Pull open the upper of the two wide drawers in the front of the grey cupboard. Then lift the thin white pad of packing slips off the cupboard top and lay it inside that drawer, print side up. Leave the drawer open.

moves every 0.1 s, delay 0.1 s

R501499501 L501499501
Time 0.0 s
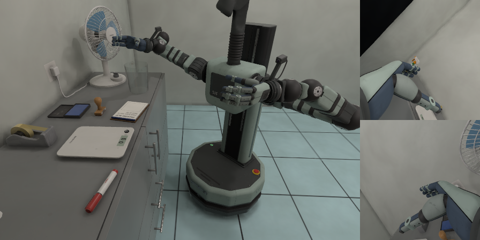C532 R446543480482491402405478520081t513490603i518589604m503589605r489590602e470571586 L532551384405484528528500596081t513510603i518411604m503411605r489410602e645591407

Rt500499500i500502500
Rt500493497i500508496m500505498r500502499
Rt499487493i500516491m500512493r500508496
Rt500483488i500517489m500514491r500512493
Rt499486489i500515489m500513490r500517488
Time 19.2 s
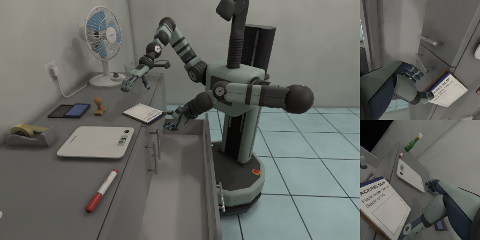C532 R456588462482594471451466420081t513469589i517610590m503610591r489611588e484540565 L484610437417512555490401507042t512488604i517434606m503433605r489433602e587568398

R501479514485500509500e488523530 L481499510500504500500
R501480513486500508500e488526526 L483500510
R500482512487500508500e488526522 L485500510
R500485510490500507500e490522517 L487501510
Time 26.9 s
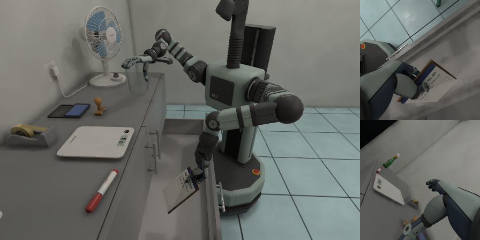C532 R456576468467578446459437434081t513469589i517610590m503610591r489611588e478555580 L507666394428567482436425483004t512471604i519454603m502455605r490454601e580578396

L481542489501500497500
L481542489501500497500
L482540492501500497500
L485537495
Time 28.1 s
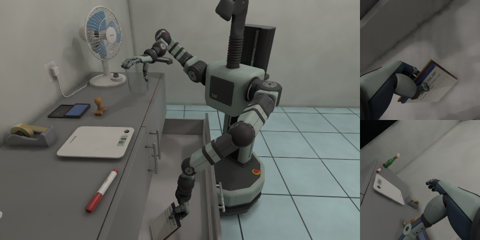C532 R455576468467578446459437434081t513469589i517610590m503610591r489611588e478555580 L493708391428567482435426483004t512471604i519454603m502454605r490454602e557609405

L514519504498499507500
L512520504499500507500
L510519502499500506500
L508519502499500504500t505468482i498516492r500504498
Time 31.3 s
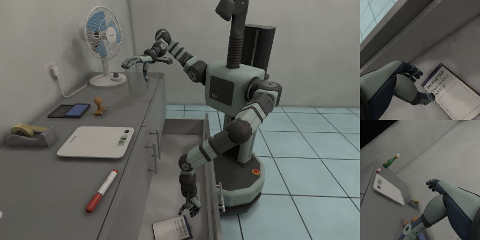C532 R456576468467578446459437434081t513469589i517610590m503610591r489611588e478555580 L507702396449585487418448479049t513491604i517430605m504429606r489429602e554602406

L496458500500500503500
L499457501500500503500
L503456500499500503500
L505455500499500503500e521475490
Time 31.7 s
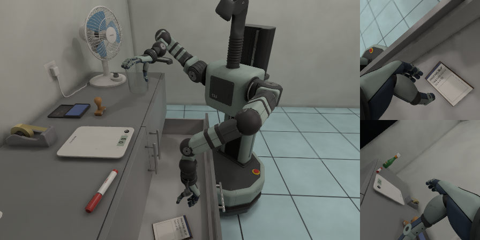C532 R456576468467578446459437434081t513469589i517610590m503610591r489611588e478555580 L506683396445583486420444479049t513491604i517430605m504429606r489429602e560589402

L507455500499500503500
L507457499499500503500
L507461499500500503500
L506468500500500502500
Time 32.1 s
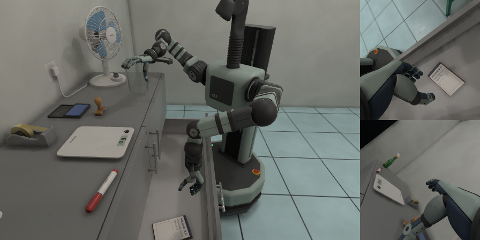C532 R456576468467578446459437434081t513469589i517610590m503610591r489611588e478555580 L508664395441580485423440480049t513491604i517430605m504429606r489429602e569579400

L504477500500500501500
L502488500500500501500
hold
hold
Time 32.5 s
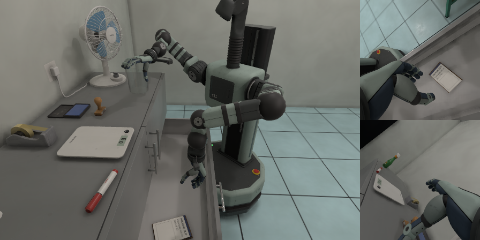C532 R456576468467578446459437434081t513469589i517610590m503610591r489611588e478555580 L509658395440579485424438480049t513491604i517430605m504429606r489429602e572575399

hold
hold
hold
hold
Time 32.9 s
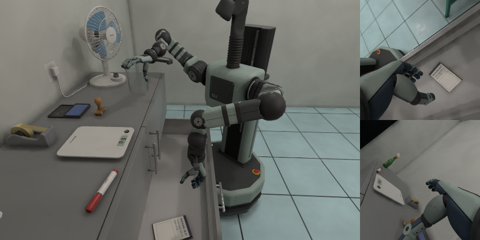C532 R456576468467578446459437434081t513469589i517610590m503610591r489611588e478555580 L509658395440579485424438480049t513491604i517430605m504429606r489429602e572575399

hold
hold
hold
hold
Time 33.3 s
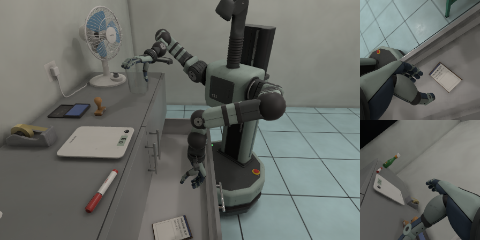C532 R456576468467578446459437434081t513469589i517610590m503610591r489611588e478555580 L509658395440579485424438480049t513491604i517430605m504429606r489429602e572575399

done
